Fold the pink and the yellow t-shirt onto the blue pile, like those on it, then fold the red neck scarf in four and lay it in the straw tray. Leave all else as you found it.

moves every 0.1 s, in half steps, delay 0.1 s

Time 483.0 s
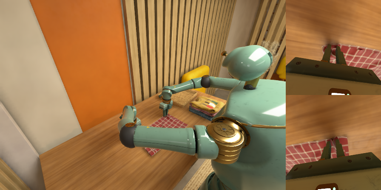C530 R535680465495600501570503571016e609607471 L474678414505600507575491566017e484599342

R510508507500500500511 L484504484500498500510
R509506506 L485502486
R508504504500500500503 L487500489498500501504
R507492503502500499500 L493492493
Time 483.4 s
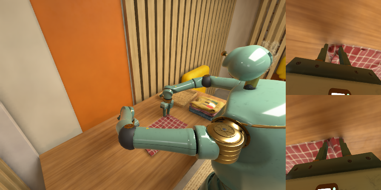C530 R538680467495600501570503571041e612607473 L470676410506600507574491566039e484598339

R505478497502500499503 L499480498498500501506
R506458491502500499500 L503466505497500500500
R506448488 L509460509496500501500
R504468492500500497500 L506476505
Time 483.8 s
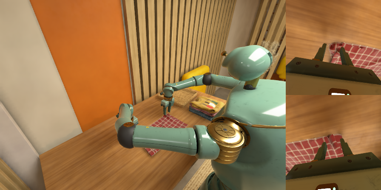C530 R539673466496600502570502571044e613603474 L470670410505600506574492566045e484595339

hold
L500510500
hold
hold
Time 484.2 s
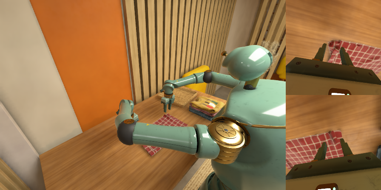C530 R539668465497600502570501571044e613599474 L470666411505600504574494566045e484593340

hold
R509502464 L517502517497500500500
R517496431503500500500 L533496536
R519498423504500499500 L541496540496502501500
